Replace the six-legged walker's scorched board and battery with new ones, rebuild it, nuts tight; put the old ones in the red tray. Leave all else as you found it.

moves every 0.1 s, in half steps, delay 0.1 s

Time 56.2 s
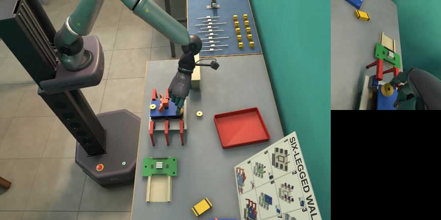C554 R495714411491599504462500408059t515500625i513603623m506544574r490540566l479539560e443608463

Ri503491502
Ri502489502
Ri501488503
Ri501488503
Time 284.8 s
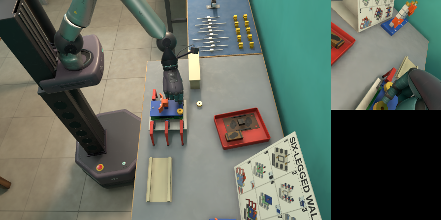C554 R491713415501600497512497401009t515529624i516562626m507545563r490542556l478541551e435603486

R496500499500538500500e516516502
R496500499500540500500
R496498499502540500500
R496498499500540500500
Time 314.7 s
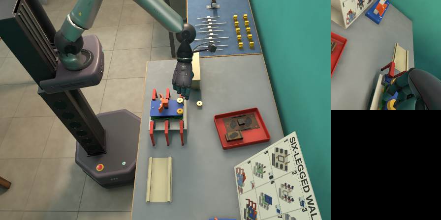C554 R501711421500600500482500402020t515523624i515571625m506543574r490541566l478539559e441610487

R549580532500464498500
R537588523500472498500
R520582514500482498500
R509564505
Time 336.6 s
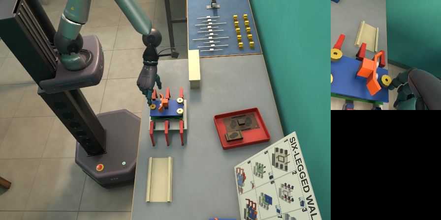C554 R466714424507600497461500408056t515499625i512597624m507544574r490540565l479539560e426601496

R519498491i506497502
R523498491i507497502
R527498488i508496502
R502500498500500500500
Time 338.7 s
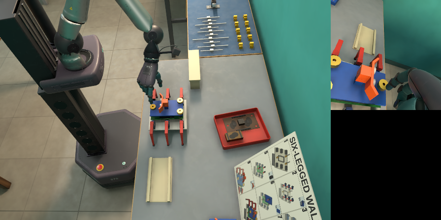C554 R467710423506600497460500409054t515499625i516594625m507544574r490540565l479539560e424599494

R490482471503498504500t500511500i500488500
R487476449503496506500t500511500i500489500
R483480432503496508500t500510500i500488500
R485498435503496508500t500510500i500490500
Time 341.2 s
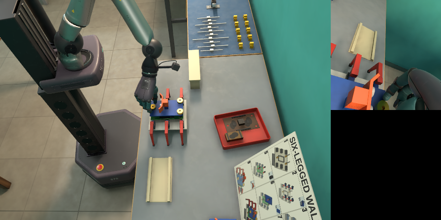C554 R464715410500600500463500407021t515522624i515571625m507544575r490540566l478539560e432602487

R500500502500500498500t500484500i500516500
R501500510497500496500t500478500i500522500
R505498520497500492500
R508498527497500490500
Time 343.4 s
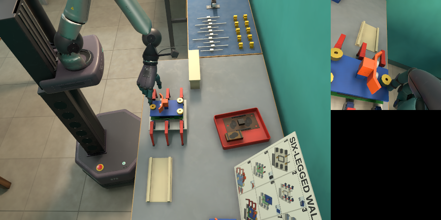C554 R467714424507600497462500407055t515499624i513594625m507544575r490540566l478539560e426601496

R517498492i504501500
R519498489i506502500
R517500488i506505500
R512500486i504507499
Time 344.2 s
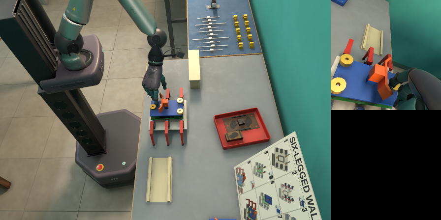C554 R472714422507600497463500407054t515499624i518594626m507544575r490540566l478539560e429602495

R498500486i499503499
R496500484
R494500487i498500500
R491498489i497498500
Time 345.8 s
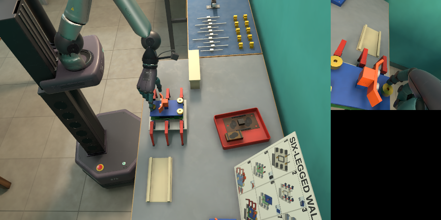C554 R467714419508600497465500406060t515499624i519604624m507544575r490540566l478539560e427600494

R502500516i500488501
R506500513i500491501
R506500511i501499500
R507500509i502507500
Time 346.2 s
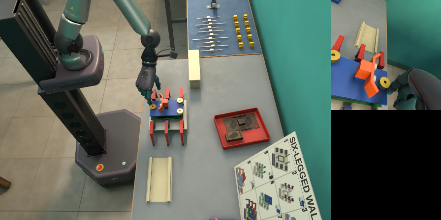C554 R466714423507600497463500407050t515499624i512586626m507544575r490540566l478539560e426600496

R509498505i503508499
R512498498i502507499
R513498494
R515498492i503504500
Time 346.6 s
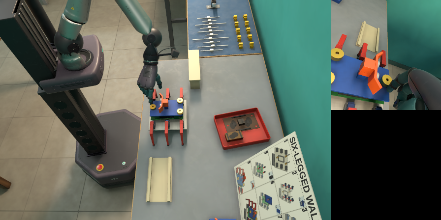C554 R467714424507600497462500407053t515499624i513591626m507544575r490540566l478539560e426601496

R517498492i505505500
R521498489
R523496487i506506500
R500500498500500500500i507506500
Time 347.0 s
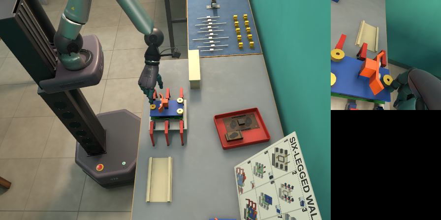C554 R468714424506600497461500408053t515499624i512592625m507544575r490540566l478539560e428602496

R500500498i508507500
hold
Ri508507499
hold
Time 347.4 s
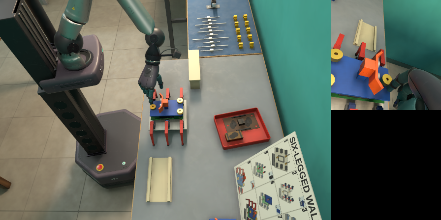C554 R467715425506600497458500409054t515499624i514592626m507544575r490540566l478539560e428602496

hold
R505490493i507507500
R505480493i507508500
R505478493
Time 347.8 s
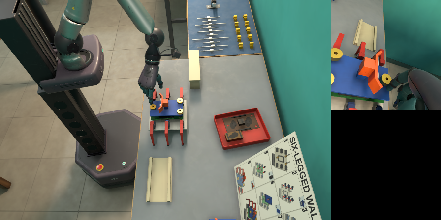C554 R467714425506600497458500409054t515499624i515593625m507544575r490540566l478539560e428602496

hold
Ri507508499
hold
hold
R501484478500494500500t500514500i501493499
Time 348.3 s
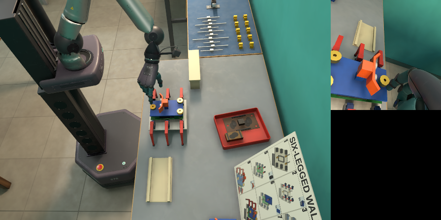C554 R467712425506600498458500409055t515499624i515594626m507544575r490540566l478539560e426600496

R497472460500492502500i500491499
R491462435501490504500t500513500i500491499
R480470426501492508500t500511500i499488500
R481494434501494508500t500510500i500487500
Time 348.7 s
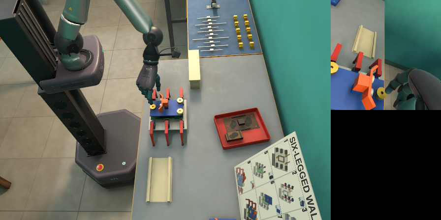C554 R466708417504600499462500408036t515513624i515584625m507544575r490540566l478539560e425598492

R486520453501496506500t500499500i500498500
R493540475t500503500i500496500m500500498r500500499l501500499
R496544488t500501500i500496500m499500500r500501500l501500500
R497532496i500496500r500501500
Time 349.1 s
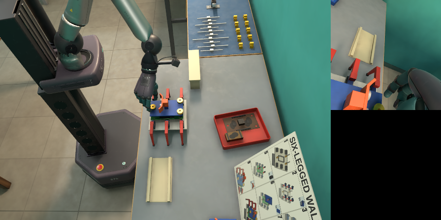C554 R464711410500600499464500407027t515518624i515576625m507544574r490540566l479539559e429600488

Rt500501500i500499500r500500501
Rt500505499i500495499m500500499r500500499l500500499
Rt500502500i500498500m501500500r500499500l499500500
Rt500503500i500497500r500500499l500500499
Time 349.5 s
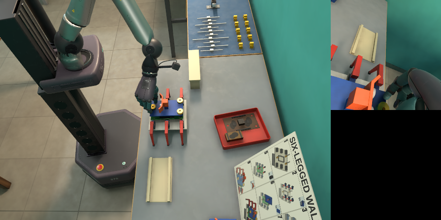C554 R464714410500600499464499407020t515522624i515571625m506544574r490540566l479539559e432602488

Rt500503501i500497501m500500501r500500501l500500501
Rt500504500
Rt500504500i500496500
Rt500505500i500494500
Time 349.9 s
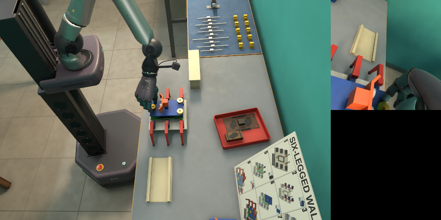C554 R464714410500600499464499407016t515525625i516569626m506543574r490540566l479539560e432602488

Ri500494500r500500499
Rt500504500i500494500
Rt500502499i500496499l500500499
Rt500507498i501493497m500500498r500500498l500500498
Rt500510497i501489496m500500497r500500497l501500497
hold
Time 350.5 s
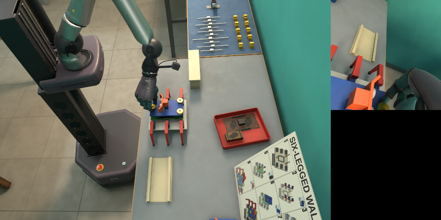C554 R464715410500600499464499407010t515529624i516564625m506544573r490540564l479539558e432602488

Rt500510497m500500497r500500497l501501497
Rm500500497r500500497
Rm500500497l501500498
Rm500500497r500500497l500500498
hold
Rt501510498i502488497m500500497r500501497l500500498
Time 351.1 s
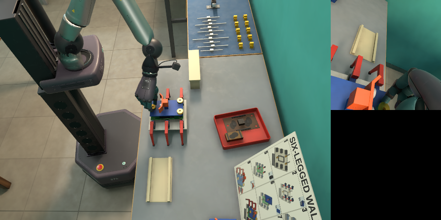C554 R464715410500600499464499407009t515530624i515564625m506544568r491540560l479540554e432602488

Rm500500497l500501498
Rm500500497
Rt500511497m500500497r499501498
hold
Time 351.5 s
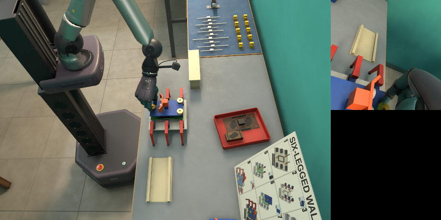C554 R464714410500600499464499407009t516530624i516564625m506544565r491541558l479540552e432602488

Rm500501498r499501499l500501499
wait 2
Rt501506498i501494498m500499502r500499501l500499501
Rt500496500i500504500m500499503r500499502l500499502
Rt498495500i501505500m500499503r500499503l501499503
Rt493497500i506503500m500500503
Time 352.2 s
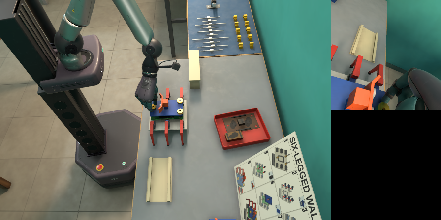C554 R464715410500600499464499407010t516529624i516565625m507544564r490541557l478541552e432602488

Rt488502500i512498500r500500502l501500502
Rt486506500i514494500m500500502r500500502
Rt490508500i509492500l500500501
Rt498509500i501491499m500500502l500500501
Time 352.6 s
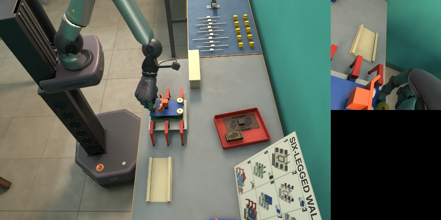C554 R464714410500600499464499407012t504528624i527565626m506544567r490541560l479540555e432602488

Rt506512499i495489497r500500501
Rt510513498i493488496
Rt511509499i495492498l501500501
Rt511508499r500500501
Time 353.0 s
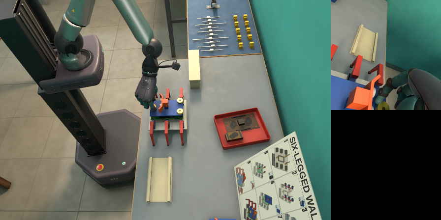C554 R464714410500600499464499407000t502535624i528557625m506544569r490541561l478540556e432602488

Rt511508498i495493497
Rt512509498i494493497m500500501
Rt513509497i494493496
Rt513510497i494492497
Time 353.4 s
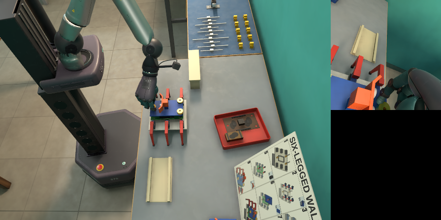C554 R465714410501600499465499406003t505533624i524559625m506544569r490541562l479540557e432602488

Rt513511496i494492496
Rt513512497
Rt512512496
Rt508498500i497503500
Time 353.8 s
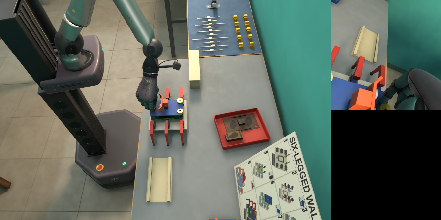C554 R465714409501600499465499406008t511530624i517562625m506544570r490541562l479540557e432602488

Rt506496500i498505501
Rt504496500i498505500
Rt497497500i503503500
Rt489501500i510500500
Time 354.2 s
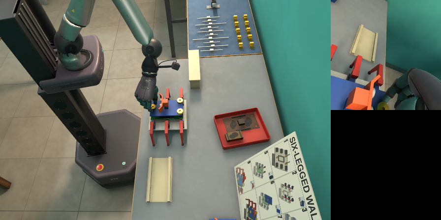C554 R464714410500600499464499407014t517527624i515566626m507544570r490541562l479540557e432602488

Rt484505500i514496500
Rt486508500i513493500
Rt494509499i505492499
Rt504511499i498489498
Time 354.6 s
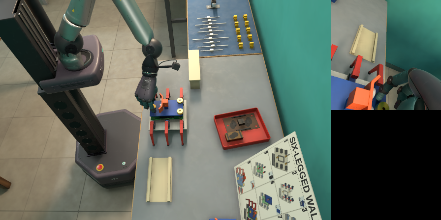C554 R464714410500600499464499407008t500531625i531563626m507544570r490541562l479540557e432602488

Rt510512499i493487497
Rt512508500i494491498
hold
Rt511508499i495493497
Rt513508498
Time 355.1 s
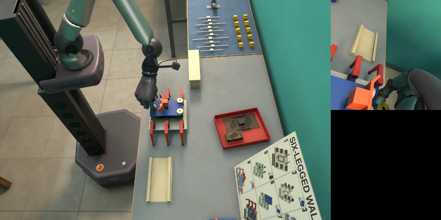C554 R464714410500600499464499407000t502535624i527557625m507544570r490541562l479540557e432602488

Rt514508497i494493496
Rt515509497i494493496
Rt516509497i494492496
Ri495491497
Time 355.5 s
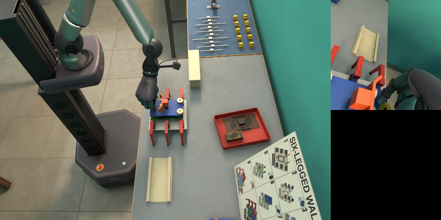C554 R465714410501600499465500406004t507532624i523559625m507544570r490541562l479540557e432602488

Rt511512496i496491497
Rt507511497
Rt503505498i498497498
Rt500494500i498506500
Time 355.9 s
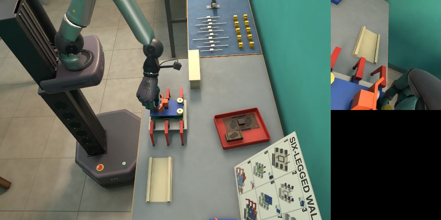C554 R466714409501600499465500406002t517535623i517559625m507544570r490541562l479540557e433602488

Rt500491501i497509501
hold
Rt498495501
Rt498498500i500501500
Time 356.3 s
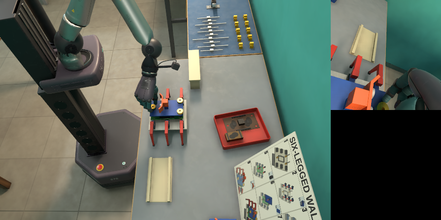C554 R464714410501600499464500407014t518527624i515567626m507544570r490541562l479540557e432602488

Ri501501500
Rt500501500i500500499
Rt499500500i500501500m500500502r500500502l500500501
Rr500499503l500500502
Rt499497500i500503500m500500502r500500502
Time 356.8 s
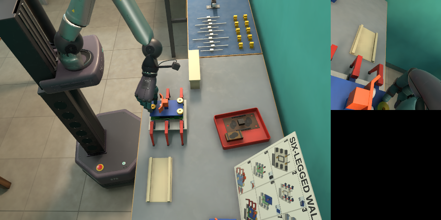C554 R464714410500600499464499407016t516525624i515568625m507544570r490541563l479540557e432602488

R498490498t499492500i500507500m500500502r500500502
R498478500m500500502l500499501
R498464500t500495500
R498456500m500500501
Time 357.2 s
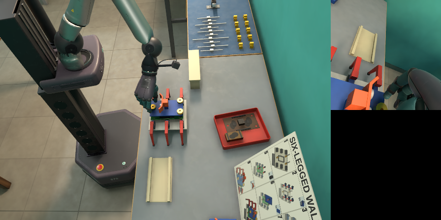C554 R464713410500600499464499407025t515519624i515574626m507544573r490540566l479540559e431601488

R494448501
R488442504
R483426508
R475410511e409450486
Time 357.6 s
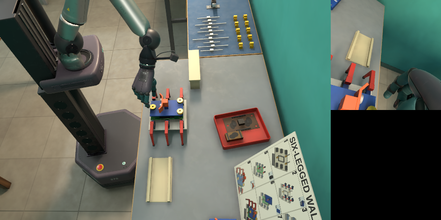C554 R463703410501600499464499407027t515518624i515576626m507544574r490540566l478539559e424596488

R472398514
R470394516
R474406516
R479426513
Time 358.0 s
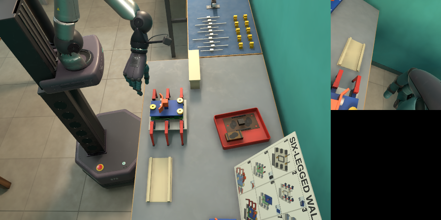C554 R459687413501600499464500407027t515518624i515576626m507544574r490540566l478539559e407588485

R487454508
R492478503
hold
R498498500
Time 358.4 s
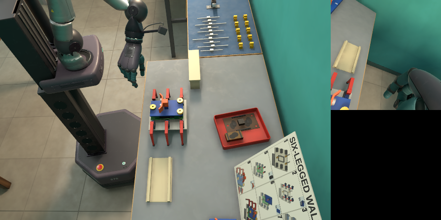C554 R457677415501600499464500407027t515518624i515576626m507544574r490540566l478539559e396584480

hold
hold
hold
hold
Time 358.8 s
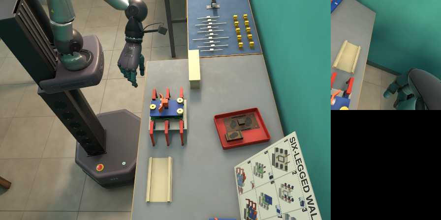C554 R457677415500600499464499407027t515518624i515576626m507544574r490540566l478539559e395584480

hold
hold
hold
hold
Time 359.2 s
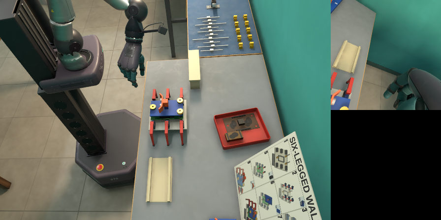C554 R457677415500600499464499407027t515518624i515576626m507544574r490540566l478539559e395584480

done
